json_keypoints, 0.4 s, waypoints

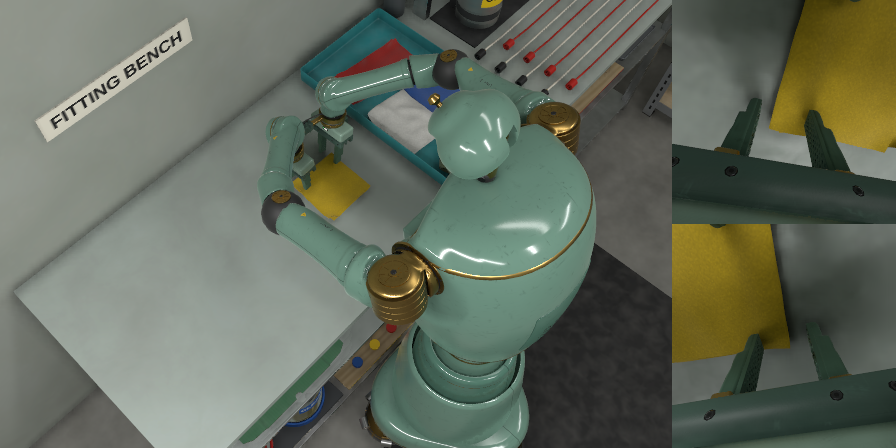R 600 -86 782, -6 14 -99, 100 -1 -7, 45. L 601 27 780, -7 -10 -99, -100 1 7, 45. Base. Camera -161 704 2330, 34 -36 -87, -72 -69 1
{"right": {"points": [607.2, -102.8, 900.3, 567.1, -85.9, 783.8, 632.0, -86.5, 779.5]}, "left": {"points": [609.0, 39.9, 899.5, 568.2, 27.7, 782.7, 633.3, 27.3, 778.2]}, "base": [0.0, 0.0, 0.000]}

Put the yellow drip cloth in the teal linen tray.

{"right": {"points": [607.4, -102.9, 892.8, 567.6, -86.0, 776.3, 632.5, -86.7, 772.1]}, "left": {"points": [609.3, 39.5, 893.6, 569.3, 27.6, 776.5, 634.5, 26.9, 772.5]}, "base": [0.0, 0.1, 0.000]}
